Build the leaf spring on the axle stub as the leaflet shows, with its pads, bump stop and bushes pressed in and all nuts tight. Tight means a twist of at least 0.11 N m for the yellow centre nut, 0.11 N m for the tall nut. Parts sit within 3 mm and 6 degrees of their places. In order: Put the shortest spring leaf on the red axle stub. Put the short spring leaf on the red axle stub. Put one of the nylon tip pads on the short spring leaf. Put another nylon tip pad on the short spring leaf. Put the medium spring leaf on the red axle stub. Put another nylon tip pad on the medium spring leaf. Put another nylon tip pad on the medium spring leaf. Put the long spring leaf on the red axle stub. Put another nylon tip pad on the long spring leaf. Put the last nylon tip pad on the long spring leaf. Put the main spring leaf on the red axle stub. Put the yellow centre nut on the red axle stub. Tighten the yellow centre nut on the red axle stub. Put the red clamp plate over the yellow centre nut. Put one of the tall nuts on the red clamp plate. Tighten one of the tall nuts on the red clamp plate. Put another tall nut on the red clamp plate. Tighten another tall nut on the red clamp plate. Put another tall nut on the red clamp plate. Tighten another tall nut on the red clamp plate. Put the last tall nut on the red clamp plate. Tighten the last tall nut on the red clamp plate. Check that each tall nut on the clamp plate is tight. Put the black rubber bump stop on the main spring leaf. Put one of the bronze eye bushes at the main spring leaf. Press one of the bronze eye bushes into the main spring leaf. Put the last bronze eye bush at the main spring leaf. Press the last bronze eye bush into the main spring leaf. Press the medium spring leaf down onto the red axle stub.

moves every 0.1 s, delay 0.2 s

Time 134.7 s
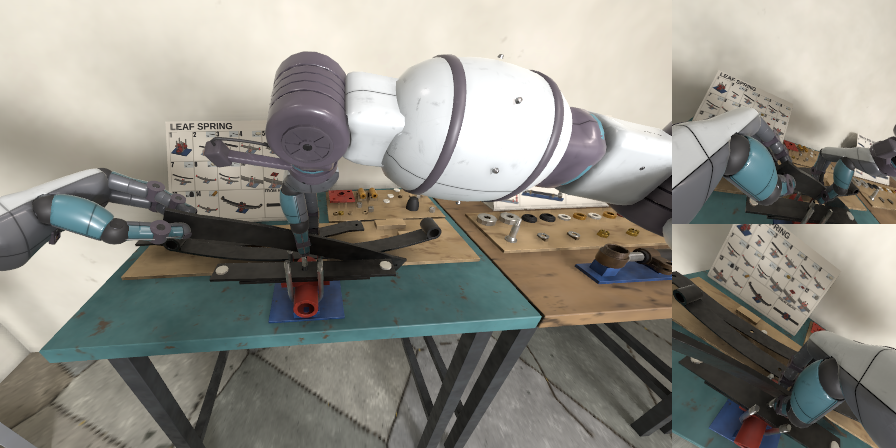C531 R481565345501600494490506599003t522544652i529566653m504570653e598526319 L441544327584545530523521405008t522459653i530428654m506432655e343474204 E496531

Lt499501500i500504500m500500499
Li500505500
Lt500494499i500502499m500504499
Lt502482495i500508496m500508497
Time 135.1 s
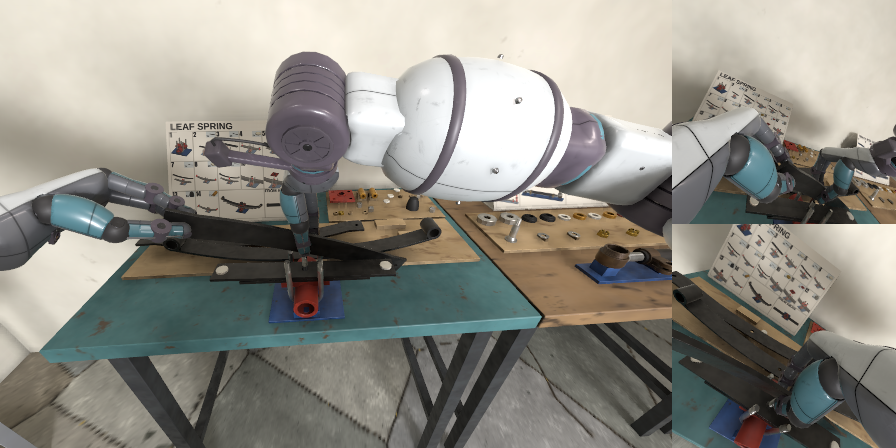C531 R481565345501600494490506599003t522544652i530566652m504570653e598526319 L441544327584545530523521405005t521458653i530433655m506433655e343474204 E496531

Lt503472490i500514493m501511496
Lt503471488i499517492m501511494
Lt503471488m501512494
hold
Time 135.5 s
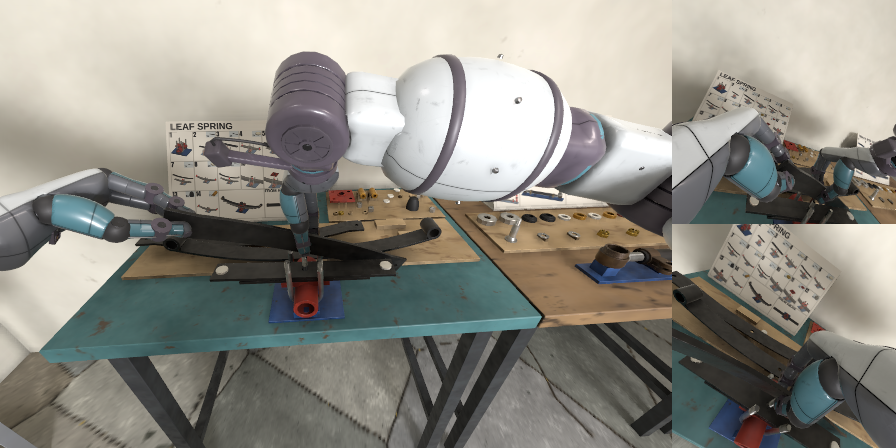C531 R481565345501600494490506599003t522544652i530566652m504570653e598526319 L441544327584545530523521405000t522455653i530435653m506434655e343474204 E496531

hold
R500495498 L501496499t504472489
R501491498 L501492499
R502486498e500492499 L502488499
R503481499 L503484499
